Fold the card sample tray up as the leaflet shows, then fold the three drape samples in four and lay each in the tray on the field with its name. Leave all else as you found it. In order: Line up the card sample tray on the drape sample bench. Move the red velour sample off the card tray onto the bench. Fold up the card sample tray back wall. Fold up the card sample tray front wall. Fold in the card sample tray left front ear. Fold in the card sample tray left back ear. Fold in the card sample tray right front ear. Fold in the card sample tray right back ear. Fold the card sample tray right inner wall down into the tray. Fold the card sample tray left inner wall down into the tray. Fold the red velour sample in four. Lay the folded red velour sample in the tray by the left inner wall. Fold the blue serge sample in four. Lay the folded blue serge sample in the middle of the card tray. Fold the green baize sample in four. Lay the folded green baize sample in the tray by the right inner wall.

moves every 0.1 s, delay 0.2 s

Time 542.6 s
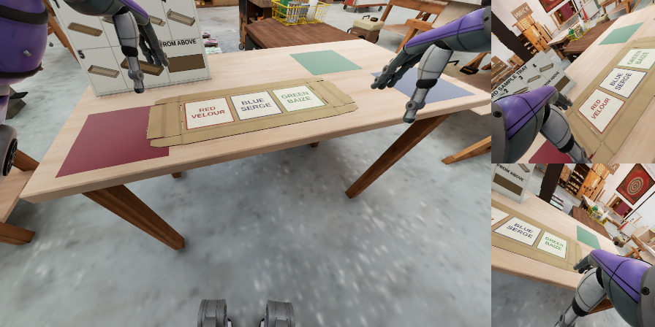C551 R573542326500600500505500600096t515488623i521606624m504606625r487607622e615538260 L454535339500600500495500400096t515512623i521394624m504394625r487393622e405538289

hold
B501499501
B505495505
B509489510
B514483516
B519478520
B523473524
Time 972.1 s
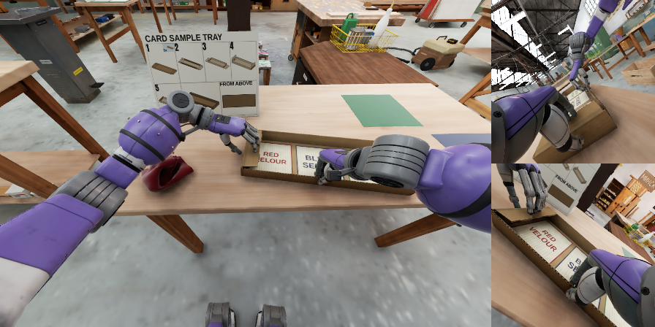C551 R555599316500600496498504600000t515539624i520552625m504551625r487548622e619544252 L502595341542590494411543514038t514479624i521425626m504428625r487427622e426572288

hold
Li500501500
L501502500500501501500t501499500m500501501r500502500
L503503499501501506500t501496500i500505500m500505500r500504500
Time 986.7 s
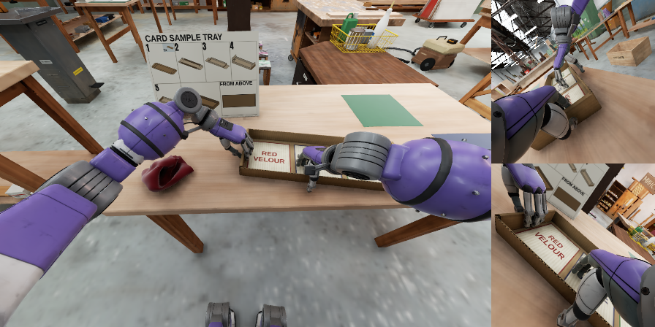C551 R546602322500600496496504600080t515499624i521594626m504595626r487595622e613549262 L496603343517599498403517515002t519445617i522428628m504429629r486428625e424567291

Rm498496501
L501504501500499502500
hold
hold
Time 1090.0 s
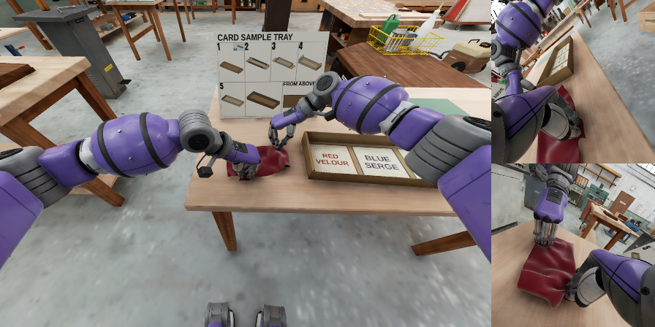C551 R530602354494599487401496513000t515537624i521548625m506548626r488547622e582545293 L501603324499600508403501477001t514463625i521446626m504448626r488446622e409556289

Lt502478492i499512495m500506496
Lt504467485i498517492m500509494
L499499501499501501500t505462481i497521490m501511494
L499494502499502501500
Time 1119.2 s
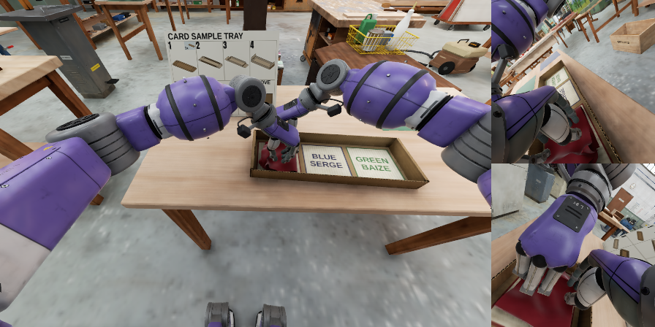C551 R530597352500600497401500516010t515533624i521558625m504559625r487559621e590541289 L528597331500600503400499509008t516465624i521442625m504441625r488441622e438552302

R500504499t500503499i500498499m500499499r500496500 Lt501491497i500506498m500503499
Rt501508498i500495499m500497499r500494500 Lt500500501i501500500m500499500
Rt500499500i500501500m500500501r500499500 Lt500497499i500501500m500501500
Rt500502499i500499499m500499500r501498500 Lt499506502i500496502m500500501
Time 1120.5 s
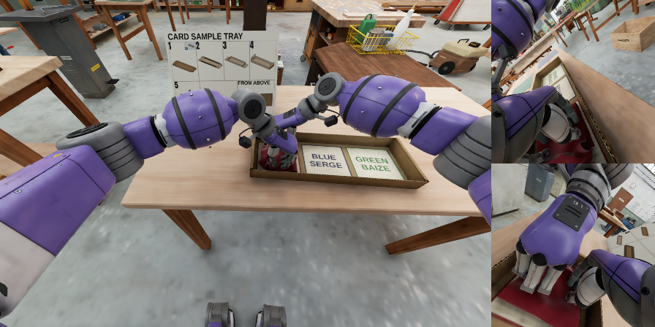C551 R529601352499600497401500516013t515533625i521561625m504560625r487562622e589543289 L527601332500600503400499509013t515467624i521439625m504439625r488438622e438554302

R493501501t500487499i500514500m500516499r500510500 L492500500t500511500i500489500m500490500r500490500
R494501501t500490499i500511500m500512499 L494500500t500507500i500493500m500493500
R496502500i500509501m500508500 Lt500502500i500498500
Li500501500
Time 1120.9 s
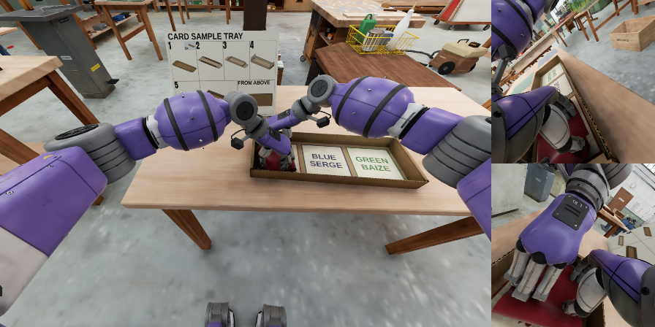C551 R525602352499600497401500517047t515517624i521576625m504581624r488577622e586544290 L523602332500600504400500509047t515484624i521422625m504422625r488423622e434554301

Rt501506500i500499500m500501501r500498500
R500501500t501515499i500493499m500496500
Rt502523497i500488499m500493500
R500501500t502524495i500486498m500492499 Lm500501500
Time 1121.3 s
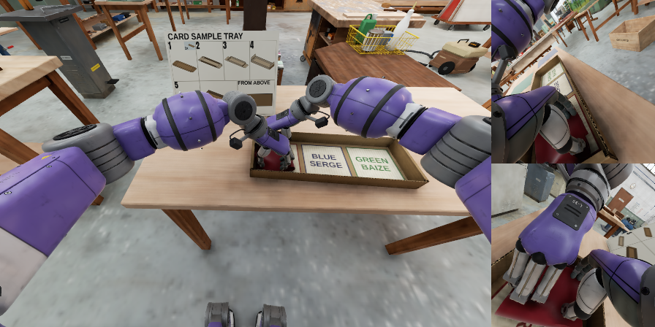C551 R525602352499600497401500517046t515519624i521578625m504583625r488576622e586544291 L522602332500600503400500509048t515484624i521422625m504420625r488422622e434554301

Rt501512498i500492499m500494500r500497500
Rt500505499i500494499m500495500r500494500 Lm500502501
Rt499501501m500495500r500494500 Lm500502500
R500499500t499500501r500495500 L500499500
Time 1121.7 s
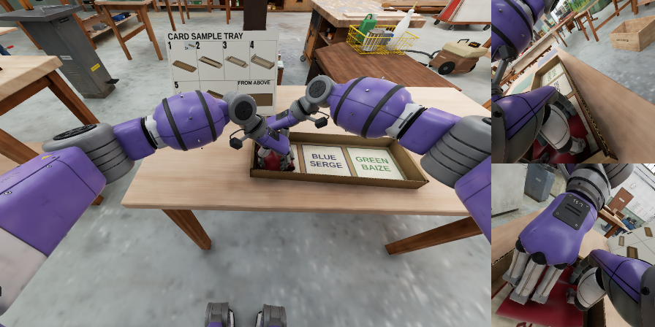C551 R525602352499600497401500516016t517539620i521565624m504575624r488573622e586544291 L522602332500600503400500509047t515484624i521423625m504421625r488422622e434554301

R500494500t499497502i500500501r500496500 L500495500
R500487500t499495502i500501501m500499501r500497500 L500488500
R500479501t499495502r500497500 L500479500
R500472501t500496501e503484502 L500472499
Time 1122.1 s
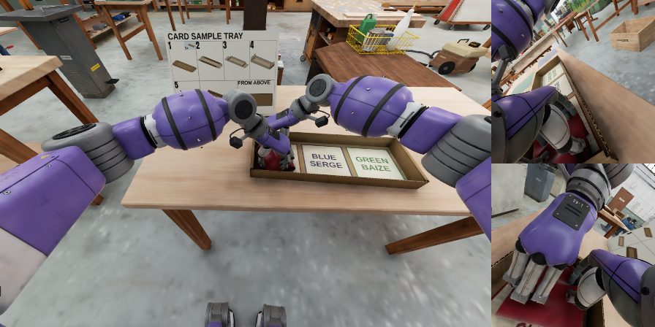C551 R525601352500600497401500516015t516537622i521564624m504571624r488567622e586544290 L522601332500600503400500509047t515484624i521423625m504423625r488422622e434553301

R500465502t500489501i500506501m500499500r500505500e503480502 L500465497
R500460503t500484501i500511501m500505500r500510500e501480503 L500460495
R500457504t500485501i500512501m500506500r500511500e498480503 L499457495
R500460504i500507500r500507500e497481503 L499461496
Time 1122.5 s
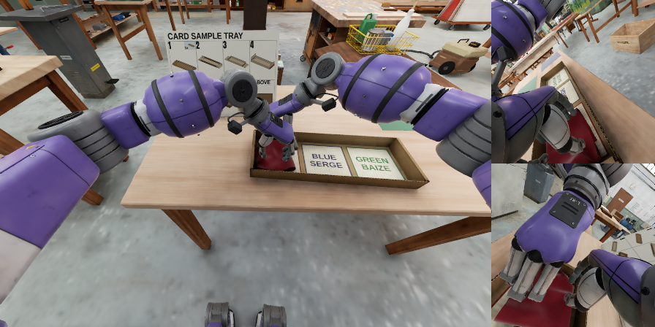C551 R525586353500600497401500516031t515525624i521570625m504572625r488571622e588536291 L522586331500600504400500509047t515484624i521423625m504423625r488422622e433546303

R500475503 L500476497
hold
hold
L500500501
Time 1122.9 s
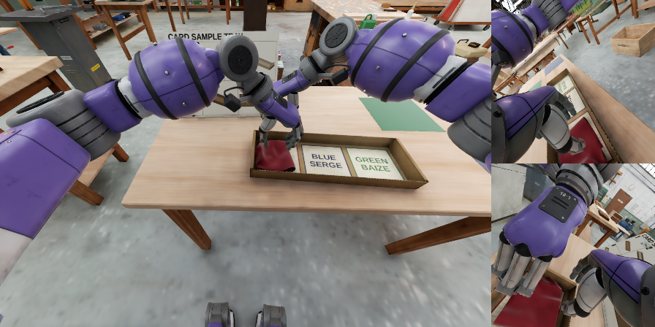C551 R525575354500600497401500516046t515516624i521577625m504577625r488577622e587531292 L522576329500600504400500509047t515484624i521423625m504423625r488422622e432541304

hold
hold
R512502499 L500502502
R531506497 L501506504500499500500
R546510496 L502508506500498500500
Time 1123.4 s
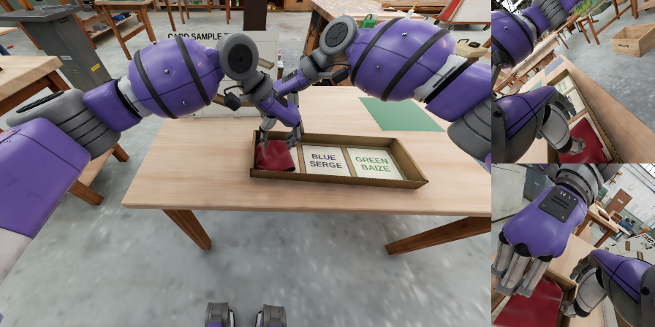C551 R525575354500600497401500516046t515516624i521577625m504577625r488577622e588531292 L522576330500600503400500509047t515484624i521423625m504423625r488422622e432541304

R549511495 L503508505
R550511495e522503483 L502508505500498500500
R548512495e520502484 L501509505
R544517494e517505486 L502513510500498500500
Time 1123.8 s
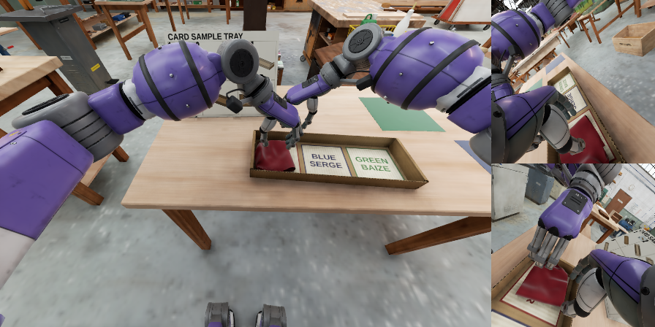C551 R541579353499600497401500516046t515516624i521577625m504577625r488577622e595534287 L523578332500600503400500508047t515484624i521423625m504423625r488422622e433542304

R538526493e513511487 L505519519500496500500e509505501
R532531493e509512489 L506522525500495500500
R530533493 L505524525500495500500
R522529495 L504523518
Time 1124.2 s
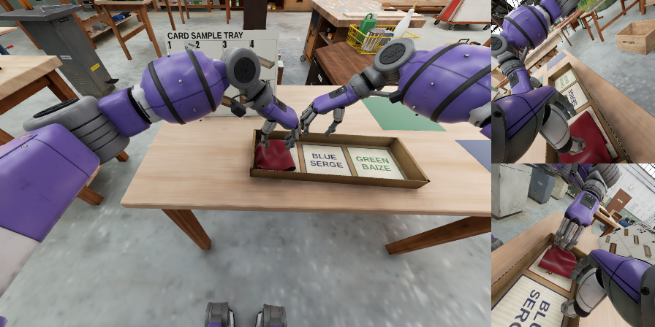C551 R559585350499600497401500516046t515516624i521577625m504577625r488577622e602535280 L524583336500600503400500504047t515484624i521423625m504423625r488422622e436544304

R511521497 L502521508
R502516499 L501519502
R500514499 L499520500501499500500
R500514499 L500520500
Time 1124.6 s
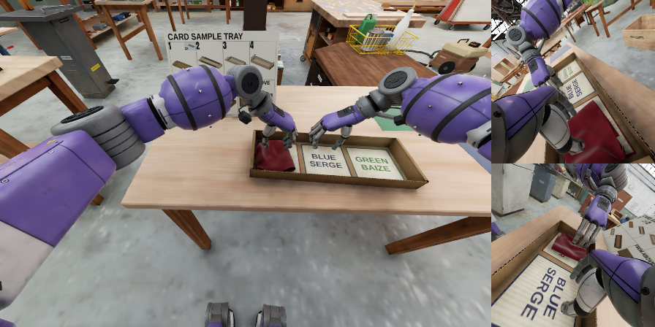C551 R568598348499600497401500516046t515516624i521577625m504577625r488577622e604541277 L526594344500600503400500499047t515484624i521423625m504423625r488422622e441549304

R500513500 L500518500
R499510501 L500513500
R500506500 L500507500
Rt499501500
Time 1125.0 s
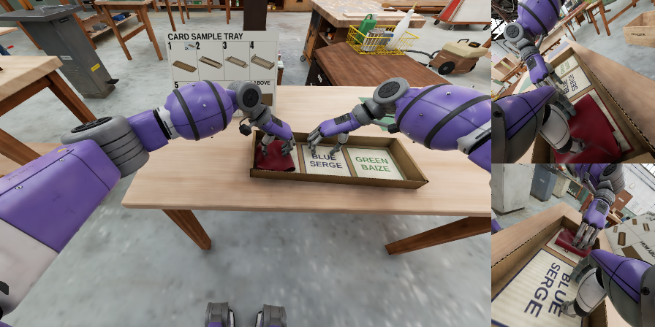C551 R568603347499600497401500516046t515516624i521577625m504577625r488577622e603543277 L526601343500600503400500499047t515484624i521423625m504423625r488422622e441552303

Rm499502501
hold
L501501500500501500500t501499500
Rt498502500 L503501499500503500500
Ri500501501 L506501499500505500500
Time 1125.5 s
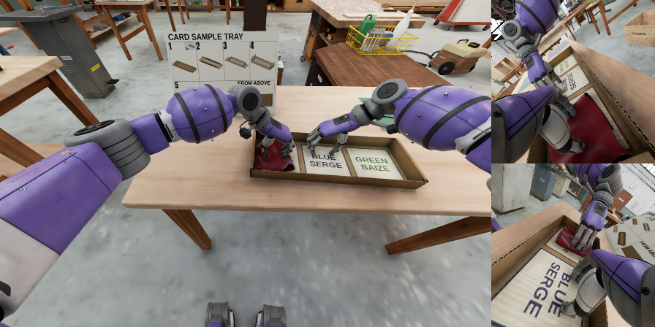C551 R568603348500600497401500516046t516515624i521577625m504576625r488577622e603544278 L526602344500600504400500498046t515484624i521424625m504423625r488422622e441553303

L508501499500506501500i500498500
Rm500503502 L508501498499506501500i500498501
Ri500501500 L508502498499506500500
L507502499500505500500i500498501
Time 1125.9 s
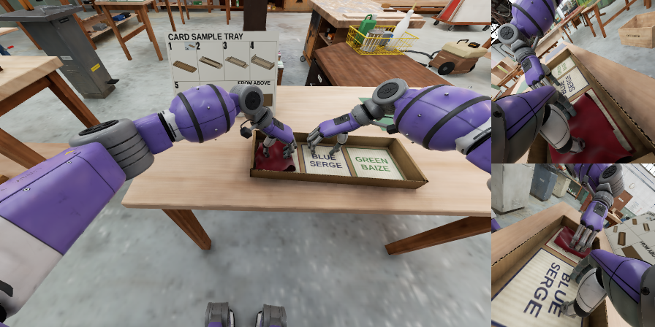C551 R568603348499600497401500517046t515516624i521577626m504577625r488577622e603544278 L528602343500600504400500506045t515484624i521424625m504423625r488422622e445553303

L508502498500505500500i500497500
Rt498502500 L506501499500505500500i500496500
L504501499
hold
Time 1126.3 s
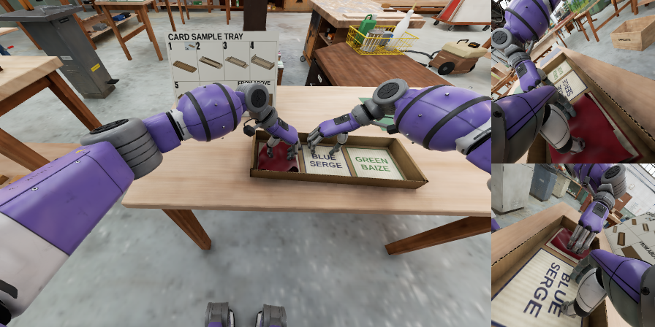C551 R568603348499600497401500517046t515516624i521577626m504577625r488577622e603544278 L531602342501600503401500512045t515484624i521424626m504423625r488422622e448553304

Rm500504502
Lt500501500i501497500
L500499501t500496500i501504500m500504500r500505500
Rm500504501 L500492501t500495500i500508500m500510500
L497487499i500507500m500505500r500505500
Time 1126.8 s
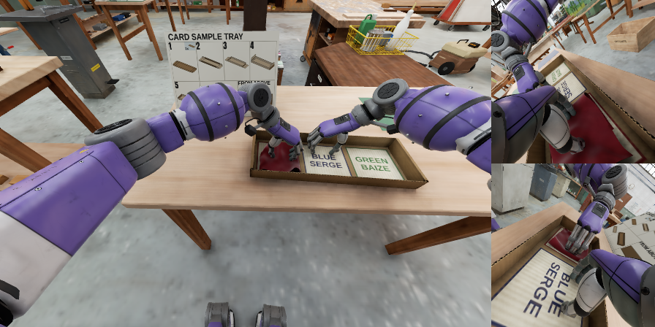C551 R568603348499600498401500517046t515516625i521578626m504577625r488577622e603543278 L532602342501600503401500515045t515483624i521423625m504424625r488423622e449553304

L490489494500499498500t500496500i500505500m500505500r500505500
Rm500504501 L484494488499498495500t500496500i500504500m500503500r500505500e469503496
L481498486499497494500t499496500
Ri500499500 L481499486499497494500t500496499i500503499m500501500
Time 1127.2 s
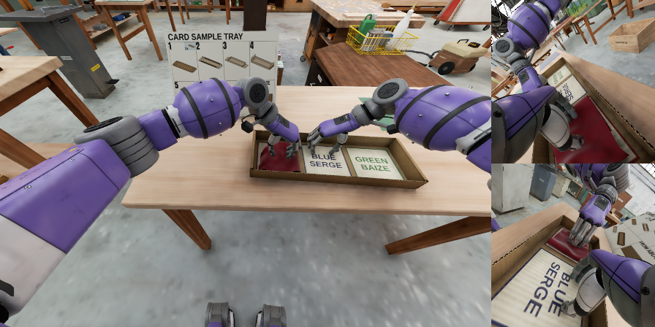C551 R568603348499600497401500517046t515517625i521578626m504577625r488577622e603543278 L528598339504600503401503513031t516477624i521431626m504432625r488430622e442552303

L482499486499498494500t501485497i500509498m500504499
Rt497501500m499504502 L485501489499498495500t500499500i500501500m500500501
Rt497501499 L490507494499499497500i500497501m500499500
Rm499505502 L496511499
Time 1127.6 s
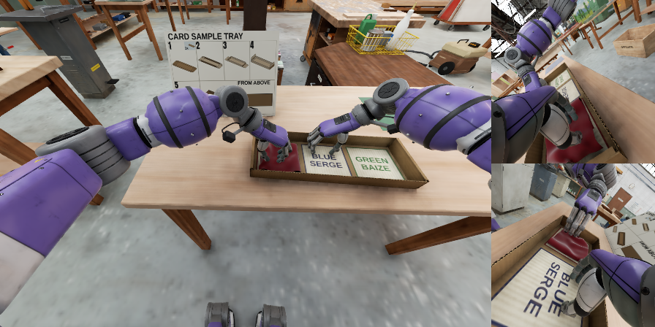C551 R568603348499600497401500517046t515517625i521578626m504577625r488577622e603543278 L521597333512599503401512509016t516467623i521438624m504435625r488432622e429555299

L499513501499500499500m500499500
L500512501
Rt501500500
Ri500500499
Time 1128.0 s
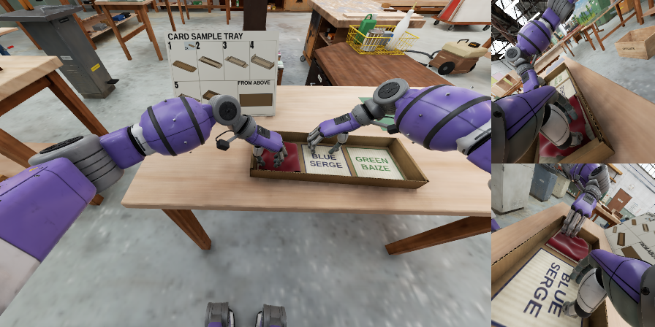C551 R568603348499600498401499516044t513517624i521577626m504576625r488577622e603543277 L520601333514599502401513509026t515473624i521433625m504432625r488432622e428558298

Rm500506502
Rt501499501
Rt502499501i500501501
Rm500507502 L503502500
L506502500t500501501
Rt502498501 L507502501
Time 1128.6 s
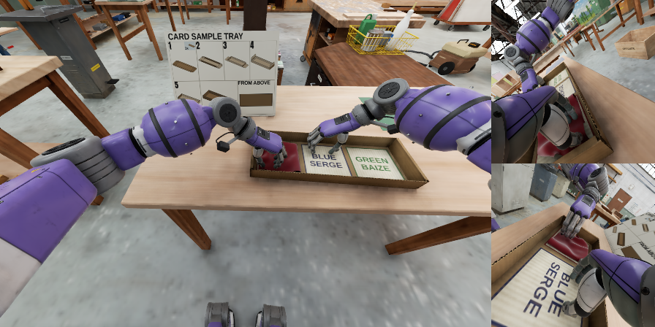C551 R568603348499600498401499516044t513518624i521578626m504577625r488577622e603543278 L520602333514599502401513509026t515473624i521433626m504432625r488432622e428558297

Rt503498501 L507502501t501500500
Rt503497500 L507502501
L508503500
Rt503497500m499507502 L508502500
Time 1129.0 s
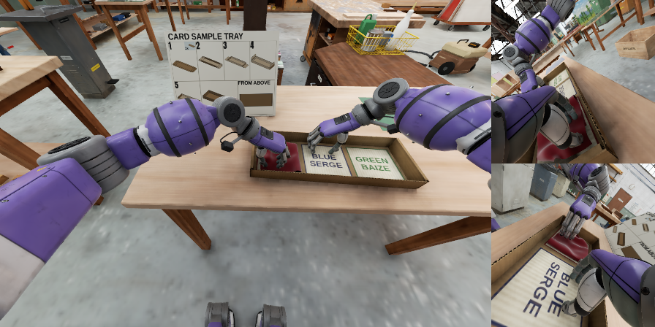C551 R568603348499600498401500517044t514518625i521578626m504577625r488577622e603543278 L523602333513599502401513509027t515475625i521433626m504432625r488432622e430558298

L506502500
L504502500t501499500
Rm499507501 L502502500500500499500t501498500
hold
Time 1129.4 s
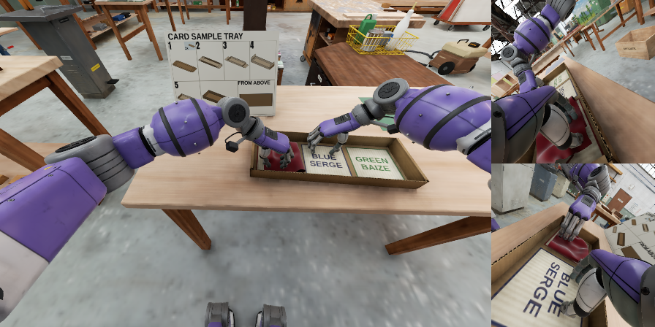C551 R568603348499600498401499516046t516516624i521578626m504577625r488577622e603543278 L525602332513599502401513509027t515475624i521433626m504432625r488432622e432558299

Rt501499500 Lt500498500
Ri500499499
Rt500499500 L500502501500500500500
Rm500505502 L501502501500500504500
Rm500504502 L501503501501500509500
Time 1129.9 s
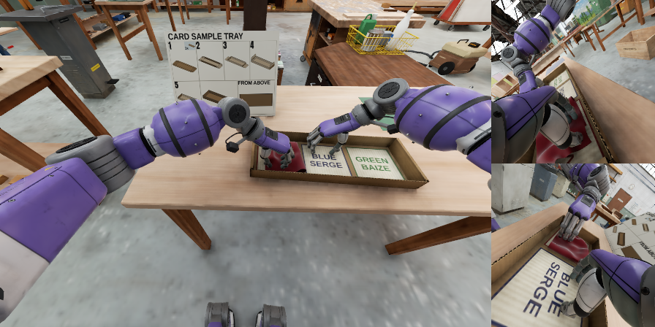C551 R568603348499600498401500517047t516516624i521577625m504579625r488577622e603543278 L525602332514599502401514509026t515473624i521433626m504432625r488432622e432559299

L502503500501500511500e512486509
L502502500501500511500t500501500
Ri500501501m500504502 L499502501
L495502501500500503500
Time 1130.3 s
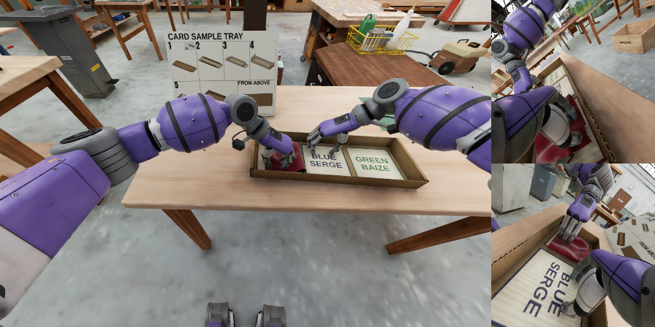C551 R568603348499600498401499517047t516516624i521577625m504579625r488577622e603543278 L525602332500600504400500509025t515472624i521432626m504432625r488432622e436554302

Rt499500500m500503502 L492502501
L492502501i500501500
L492502500
L493502500m500501500
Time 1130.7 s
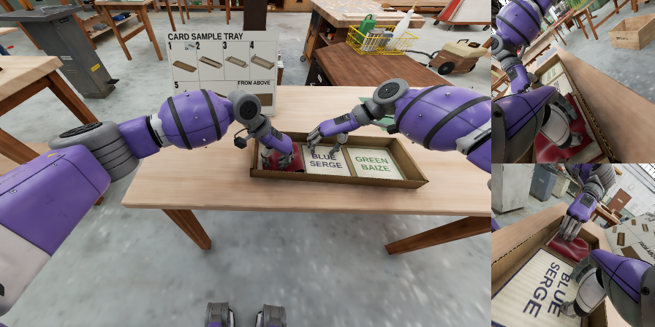C551 R568603348499600498401499517047t516515624i521578626m504578625r488577622e603544278 L523602332498600504400498509026t515473624i521432626m504432625r488432622e436553302

Rm500503502 L495502501i500502500
L497502501
hold
Rt499501501 Li500501499
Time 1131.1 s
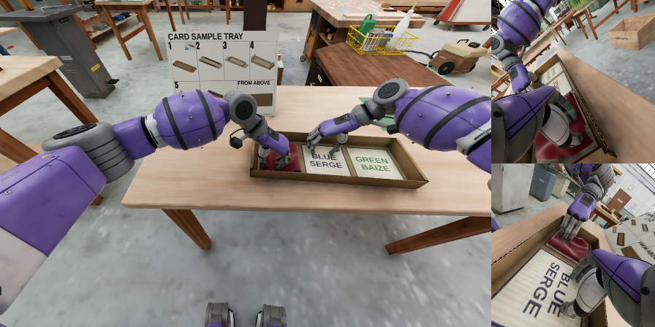C551 R568603348499600498401499517047t516515624i521578626m504578626r488577622e603544278 L522602332498600504400498509026t515473624i521433626m504433625r488432622e434553301

hold
R501498499t498501500m501503501 L499495501
R500489499t498501500 L499486501500500499500
R500480500t500500499m501501500e503488500 L500480501500500498500
R500476499m500498499 L500479499500500498500
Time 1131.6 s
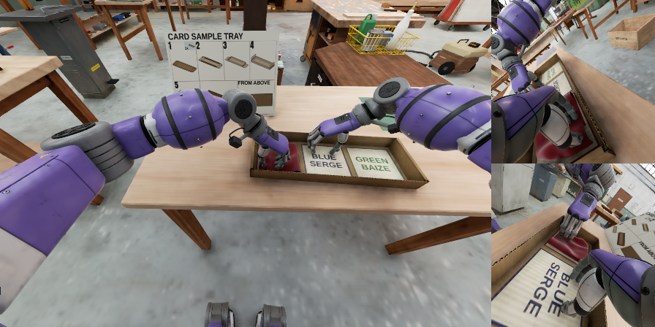C551 R568601347499600497401500516047t514517625i521578626m504580627r488577622e603543277 L521600332498600504400498509025t515473624i521433625m504433625r488432622e433552301

R505471495501503500500m499497499 L498473498499497499500i500499501
R511468491501506500500 L495468498498494500500
R515463489501508500500 L494464498498492500500e490480503
R514463488501508500500 L494464498498492500500
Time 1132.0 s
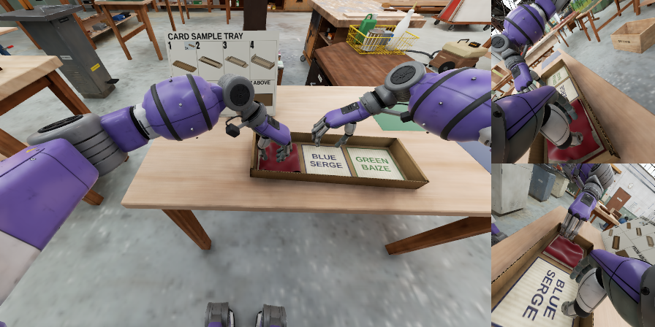C551 R570590346500600498402500521046t515516624i521578626m504578626r488577622e608537273 L520589332500600503400500505026t515473624i521432626m504433625r488432622e431548302

R514464489501508500500 L494465498498492500500
R514465491501507500500e512484483 L494466498499492500500
R510476494501505500500 L496477498499495500500
L498490499
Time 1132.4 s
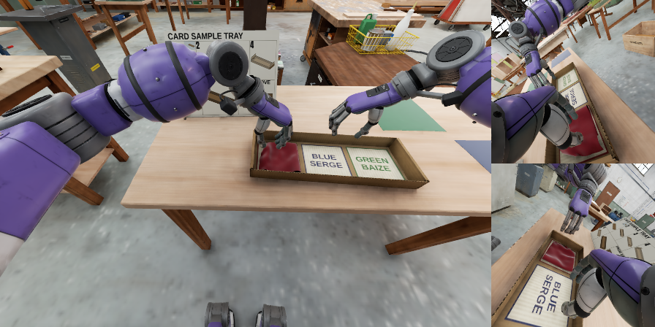C551 R576574341500600500405500532046t515516624i521578626m504578626r488577622e614531266 L518574331500600501400500494026t515473624i521432626m504433625r488432622e427540303

R500501500
hold
hold
hold
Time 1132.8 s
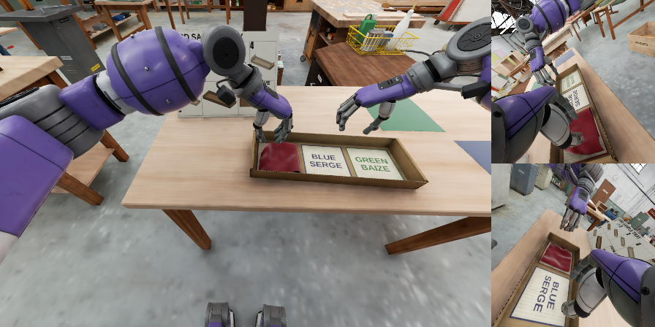C551 R577572341500600500406500533046t515516624i521578626m504578626r488577622e615530264 L517572331500600500400500492026t515473624i521432626m504433625r488432622e427539303

R493500505500505500500t500504501i500494500m500494500r500495500 L493499507500494499500t500498500i500503500m500501500r500502500
R486500509501510501500t500510501i500489500m500489500r500489500 L485499513500488499500t500494499i500505499m500502500
R481500510501512501500t500508500i500492500m500492500r500493500 L481499516501485499500t500498500i500502500m500501500r500502500
R481500509501513501500t501509498i500494499m500497499r500494500 L482499515501485499500t500501500
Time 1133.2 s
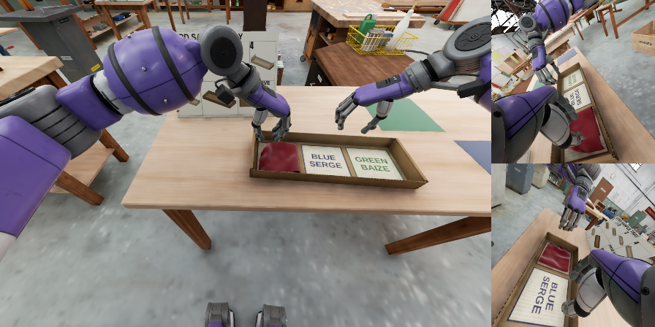C551 R575572342500600500407499538041t515518625i521574626m504574626r488575622e615530265 L515572333500600500401500486024t515472624i521434626m504434625r488433622e426539302

R481499509501513501500t500502500i500497500m500497500r500498500 L483500515501485499500
R482498510501513502500t500504499i500496499m500498499r500498500 L483500516501485499500
R482498511501512502500t501513497i500492498m500495499r500499500 L482500516501485498500
R482498511501513501500t500499500i500499500m500499500 L481499516501485498500
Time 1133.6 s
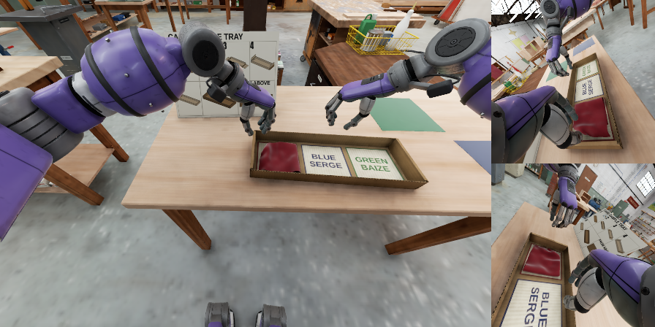C551 R566572347498600502417497556024t515527624i521566625m504567625r488567622e614530266 L507572340502600501407502463022t515472624i521435626m504434625r488434622e418539299

R482499510501513501500t500505499i500497500m500498500e497495506 L481499515500486499500
R482499509501512501500t499494502i500504501m500501501 L481499515501486499500e489496495
R483499510501512501500 L481499515501485499500
R481497511502513502500 L481497516501485499500
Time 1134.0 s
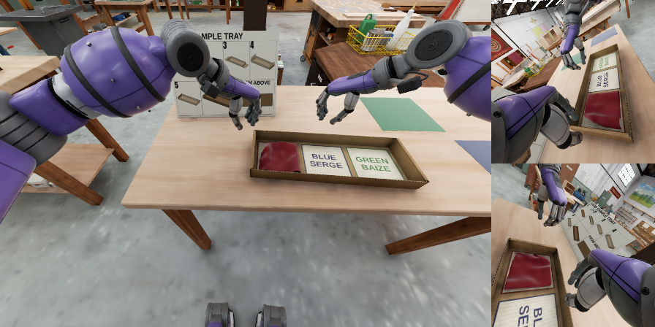C551 R559571351497600503429496570016t515532623i521562625m504565625r488566622e612528268 L500571346504600502417504444022t515472624i521435626m504434625r488434622e413538297

R481501510501513501500 L481501515500485499500
R482499510501512501500 L482499516501485499500
R482499510501513501500 L482499516501485499500
R482499510501513501500 L482499516501485499500
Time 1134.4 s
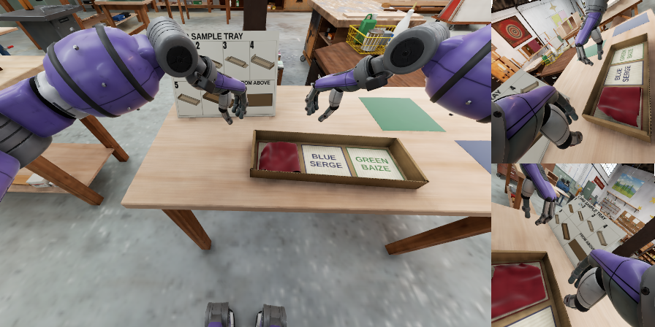C551 R551571356496600505442493581022t515528624i521565625m504565626r488566622e610527273 L492570353505600504431506428022t515472624i521435626m504434625r488434622e410537295

R481499510501513501500 L481499516501485499500
R482499510501513501500 L482499516501485499500
R482499510501513501500 L482499516501486499500
R482498510501513502500 L482499516501486499500
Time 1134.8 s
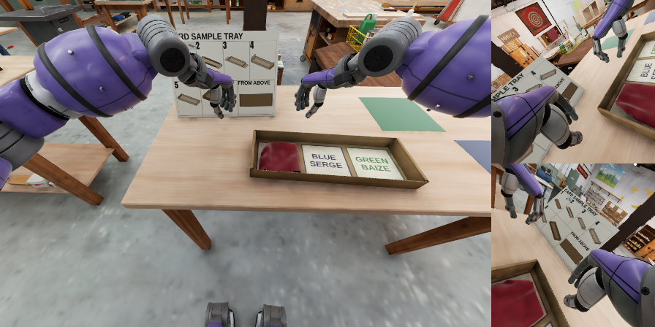C551 R544570360496600507459492591022t515528624i521565625m504565626r488566622e605526278 L484570360505600507448508415022t515472624i521435626m504434625r488434622e408537294

R482498510501512502500 L482499515501486499500
R483499510501511501500 L483498514501486499500
R489500507501508500500 L489499509500490499500e499496500
R496500503 L496500504
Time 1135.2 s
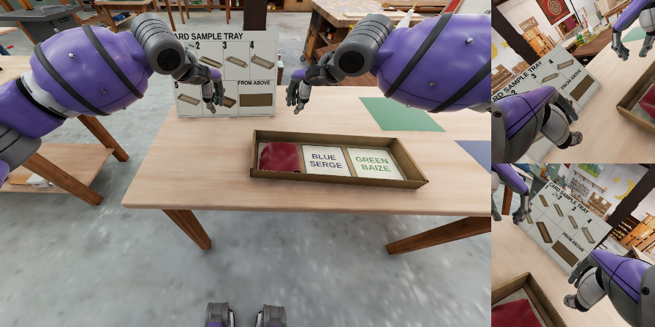C551 R536569364495599509475490596022t515528624i521565625m504565626r488566622e599526284 L477569366505599509467510406022t515472624i521435626m504434625r488434622e408538293

hold
hold
hold
hold
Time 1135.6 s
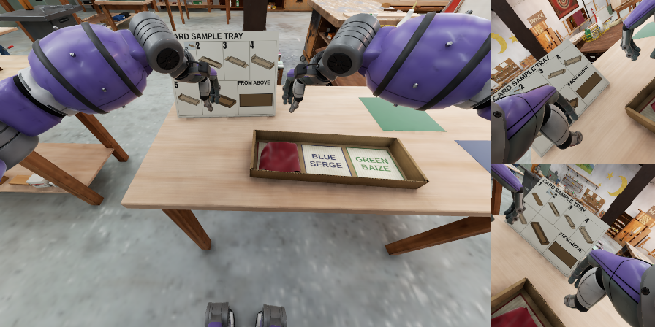C551 R535569365496599510479489597022t515528624i521565625m504565626r488566622e598526285 L476569367506599508470510405022t515472624i521435626m504434625r488434622e407537294

hold
B500499500
B500497500
B500495500
B500493500
B499491500
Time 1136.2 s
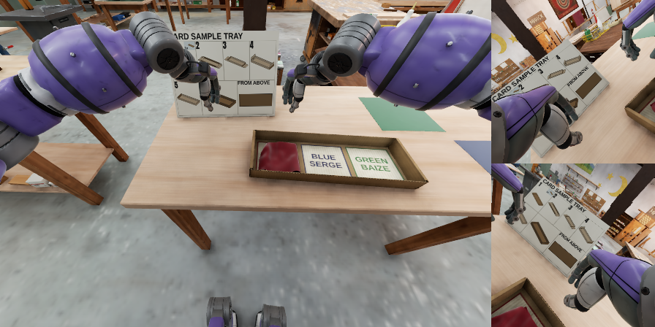C551 R535569365496599510478489597022t515528624i521565625m504565626r488566622e598526285 L476569367505599509470510405022t515472624i521435626m504434625r488434622e408536293

B499490500
B499489500
B499487500
B499485500
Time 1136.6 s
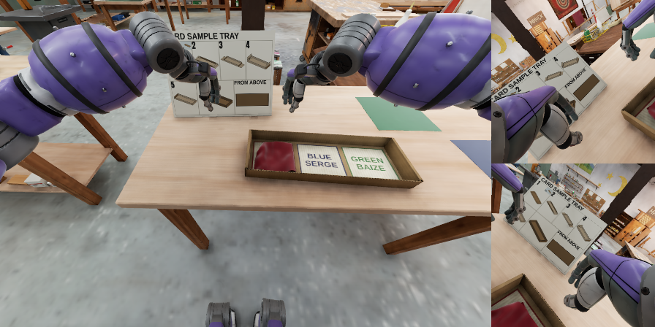C551 R535569365496599510478489597022t515528624i521565625m504565626r488566622e598526285 L476569367505599509470510405022t515472624i521435626m504434625r488434622e408537294

B499483500
B499481500
B499480500
B499479500
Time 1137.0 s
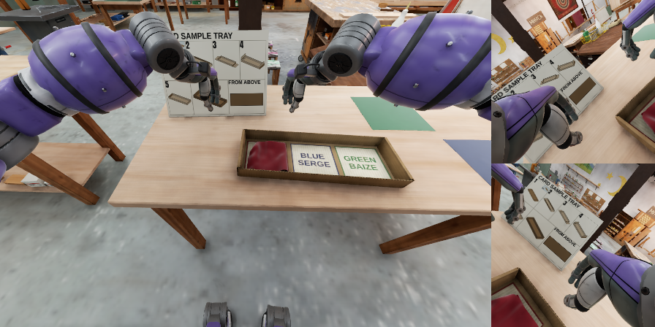C551 R535569365496599510478489597022t515528624i521565625m504565626r488566622e598526285 L476569367505599509470510405022t515472624i521435626m504434625r488434622e408537293

B499477500
B499475500
B499474500
B499473501
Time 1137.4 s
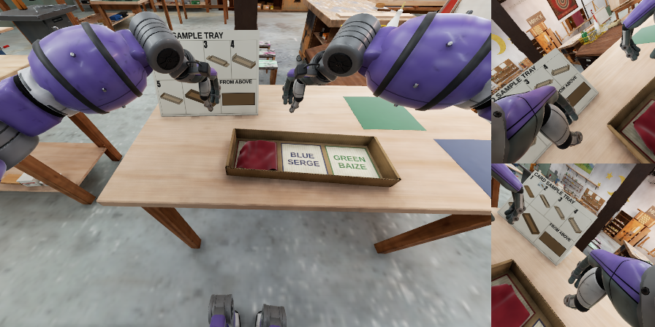C551 R535569365496599510478489597022t515528624i521565625m504565626r488566622e598526285 L476569367505599509470510405022t515472624i521435626m504434625r488434622e408537293

B498472501
B498470500
B498469500
L500499500 B498468500
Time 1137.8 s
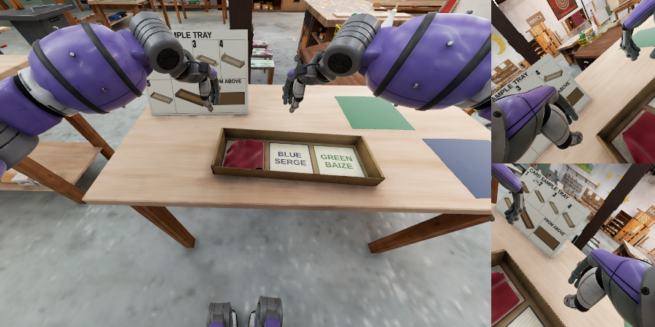C551 R535569365496599510478489597022t515528624i521565625m504565626r488566622e597526285 L476569367505599509470510405022t515472624i521435626m504434625r488434622e406536294

B498467500
B498465500
B498464500
B498463500
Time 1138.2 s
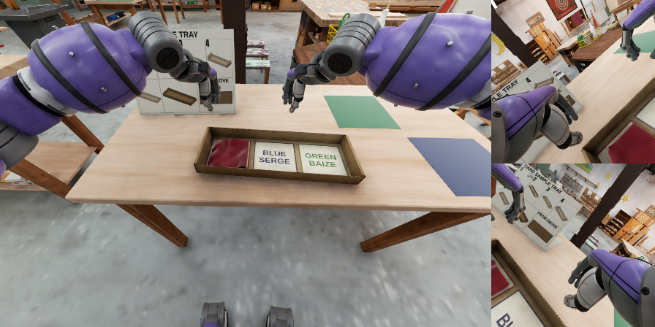C551 R535569365496599510478489597022t515528624i521565625m504565626r488566622e596526285 L476569367505599509470510405022t515472624i521435626m504434625r488434622e406536294

B498462500
B498462500
B498461500
B498460501
